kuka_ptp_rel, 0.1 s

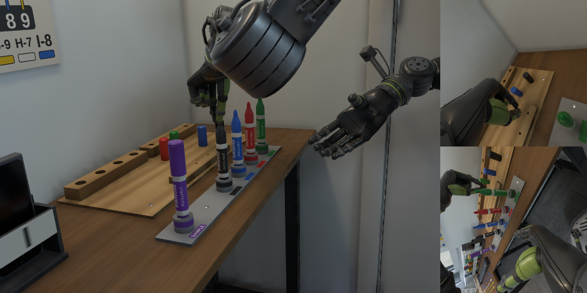R joints -22 11 -36 111 49 -38 77, 233 114 843, -6 100 8, 61 10 -79, 96, tips 15 -12 123, 21 106 124, 4 106 125, -13 107 122, -28 104 102. L joints 25 36 -42 103 26 -65 30, 490 170 831, 0 0 -100, -97 26 0, 0, tips 15 -38 125, 16 -56 125, 7 -44 67, -10 -41 60, -22 -40 55. Torso joints 477. Camera -161 775 1045, 70 -65 -30, -70 -71 -6

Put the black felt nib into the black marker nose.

L: PTP_REL {A1 0.22, A2 0.24, A3 0.61, A4 1.68, A5 -0.18, A6 -2.05, A7 1.24}
L: GRIP(0.2)
